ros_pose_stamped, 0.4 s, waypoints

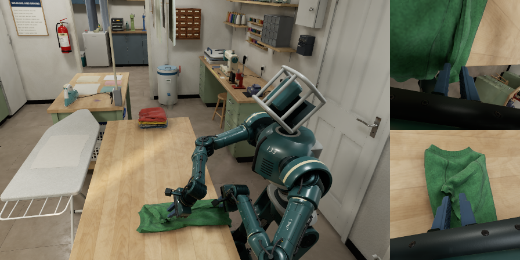R 537 57 953, 47 -34 -81, 2 -92 40, 16. L 297 4 928, 15 -61 -78, 1 -79 62, 18. Base. Camera 604 912 1790, -17 -87 -46, -98 18 2
right_pose: {position: {x: 0.5371, y: 0.0566, z: 0.9530}, orientation: {x: 0.950, y: 0.059, z: 0.238, w: 0.194}}
right_gripper: {position: 0.0163}
left_pose: {position: {x: 0.2967, y: 0.0040, z: 0.9280}, orientation: {x: 0.943, y: 0.032, z: 0.069, w: 0.326}}
left_gripper: {position: 0.0179}
base: {forward: 0.0000, left: 0.0000, turn_left: 0.000}

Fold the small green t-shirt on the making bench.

right_pose: {position: {x: 0.5183, y: -0.0157, z: 0.9979}, orientation: {x: 0.978, y: 0.008, z: 0.209, w: -0.022}}
left_pose: {position: {x: 0.3079, y: 0.0250, z: 0.9694}, orientation: {x: 0.982, y: 0.022, z: 0.069, w: 0.173}}
base: {forward: 0.0000, left: 0.0001, turn_left: 0.000}
